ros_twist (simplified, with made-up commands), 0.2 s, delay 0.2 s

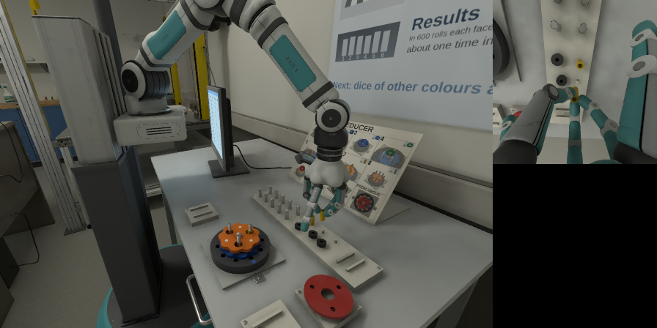R 494 -397 95, 0 0 -100, 79 -61 1, 9, tips 0 -12 146, 108 -35 133, 7 10 146, -8 10 146, -107 -35 134. Base. Camera 162 -835 436, 25 90 -37, 96 -28 -3

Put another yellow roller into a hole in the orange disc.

twist: {linear: {x: -0.264, y: 0.042, z: 0.034}, angular: {x: -0.01, y: 0.02, z: 1.58}}
gripper: {position: 0.000}
thumb: {thumb_x: 0.000, thumb_y: 0.014, thumb_z: -0.009}
index: {index_x: -0.016, index_y: 0.005, index_z: 0.008}
middle: {middle_x: -0.009, middle_y: -0.012, middle_z: -0.010}
ring: {ring_x: 0.007, ring_y: -0.015, ring_z: -0.012}
little: {little_x: 0.015, little_y: 0.005, little_z: 0.008}
cmd_vel: {linear: {x: 0.000, y: 0.000}, angular: {z: 0.00}}
